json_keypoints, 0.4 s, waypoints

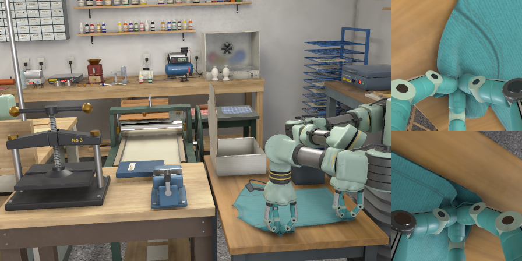R 338 122 12, 0 0 -100, 0 100 0, 0, tips 0 -6 143, 5 3 142, -5 3 142. L 557 179 12, 0 0 -100, 0 -100 0, 2, tips 0 10 143, 7 -4 142, -8 -4 142. Base. Camera 853 1266 622, -6 -96 -27, -100 7 -3
{"right": {"points": [338.0, 121.8, 132.0, 338.1, 112.0, 12.0, 338.1, 132.0, 12.0], "thumb": [0.0, -6.0, 142.6], "index": [5.2, 3.0, 142.0], "middle": [-4.9, 2.7, 141.5]}, "left": {"points": [556.5, 178.7, 132.3, 556.6, 167.6, 12.3, 556.6, 189.4, 12.3], "thumb": [0.0, 10.3, 142.7], "index": [6.9, -3.7, 141.5], "middle": [-7.6, -3.8, 141.7]}, "base": [0.0, 0.0, 0.000]}

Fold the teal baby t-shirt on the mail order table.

{"right": {"points": [338.7, 119.7, 133.7, 338.5, 99.0, 13.7, 338.5, 140.7, 13.7], "thumb": [0.0, 12.7, 129.7], "index": [-19.0, -11.1, 121.5], "middle": [19.0, -11.3, 121.6]}, "left": {"points": [556.8, 175.7, 134.7, 556.7, 158.3, 14.7, 556.6, 193.3, 14.7], "thumb": [0.0, -8.4, 130.9], "index": [-17.0, 9.3, 122.4], "middle": [15.9, 9.1, 123.5]}, "base": [0.0, -0.1, 0.000]}
